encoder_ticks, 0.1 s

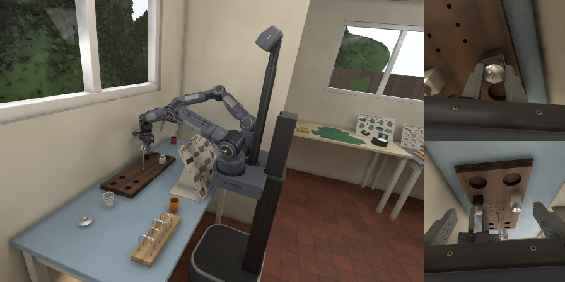R joints 14 59 28 62 -10 65 -88, 608 -94 181, -5 57 -82, -100 -8 0, 107. L joints -6 73 7 46 -29 66 -87, 652 91 82, 0 -1 -100, 94 -33 1, 28. Torso joints 598. Base. Camera -175 1153 721, 31 -87 -37, -92 -38 11
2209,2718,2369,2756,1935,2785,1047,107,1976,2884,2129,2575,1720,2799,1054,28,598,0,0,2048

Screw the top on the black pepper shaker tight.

2209,2718,2369,2756,1935,2785,1047,107,1978,2885,2129,2575,1719,2799,1050,0,597,0,0,2048
